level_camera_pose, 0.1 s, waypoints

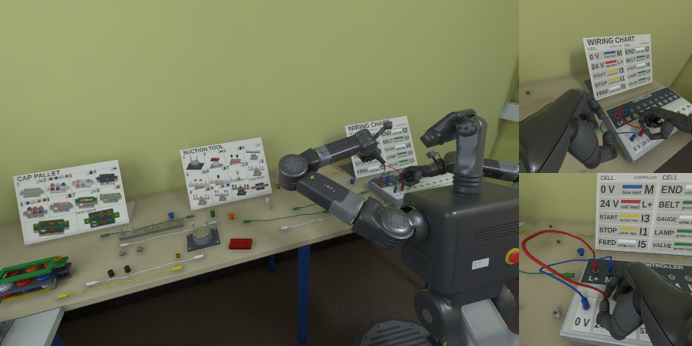R 630 639 1032, -59 80 -7, -12 1 99, 0, tips 18 36 107, 19 55 108, 7 44 75, -10 40 66, -21 39 60. L 483 483 986, 65 76 7, 11 0 -99, 12, tips 17 -28 106, 17 -66 108, 6 -43 74, -10 -40 66, -21 -39 59. Base. Camera 1496, -3 46 89, 100 6 0
R657660508441580493488501599000t500500500i500500500m500500500r500500500l500500500 L621621497565576507511500401012t500500500i500500500m500500500r500500500l500500500 B500500500

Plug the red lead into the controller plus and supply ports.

R658661508442581493489501599000i500499499m500500499 Li500500501l499500500
